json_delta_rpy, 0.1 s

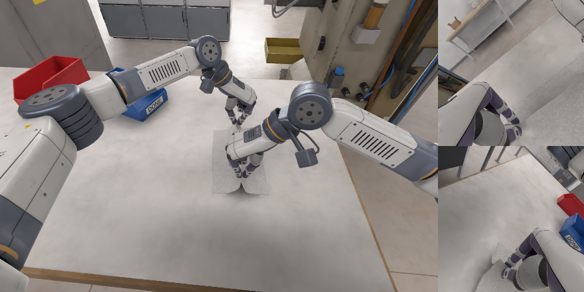R 434 -23 65, 1 0 -100, -3 100 0, 0, tips 15 38 125, 17 51 126, 7 45 63, -10 43 56, -22 42 51. L 626 -18 65, 0 1 -100, -3 100 1, 0, tips 15 -31 124, 18 -46 124, 6 -45 63, -10 -42 56, -22 -42 51. Base. Camera 129 6 489, 68 5 -73, 8 -100 0

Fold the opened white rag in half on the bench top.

{"right": {"position": {"x": 0.5, "y": -1.1, "z": 15.7}}, "left": {"position": {"x": 0.2, "y": -0.9, "z": 15.6}, "ring": {"ring_x": 0.2, "ring_y": -1.2, "ring_z": -1.3}}}
